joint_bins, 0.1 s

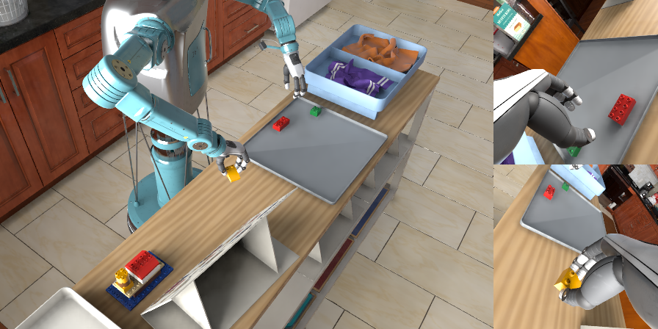R joints 3 109 -38 128 105 -9 -31, 334 -359 895, 0 0 -100, 74 67 0, 27, tips 15 26 124, 21 68 125, 4 67 126. L joints 66 37 -72 114 52 -64 25, 462 60 913, 0 0 -100, -66 75 0, 45, tips 15 -17 125, 22 -77 126, 4 -77 126. Torso joints 309. Base. Camera 554 -1336 1915, -12 70 -71, 98 20 3

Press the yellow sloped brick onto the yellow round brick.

150 134 102 127 143 130 116 34 128 128 128 128 128 128 128 128 128 128 128 128 127 128 128 127 120 128 128 128 128 128 128 128 128 128 128 128 128 128
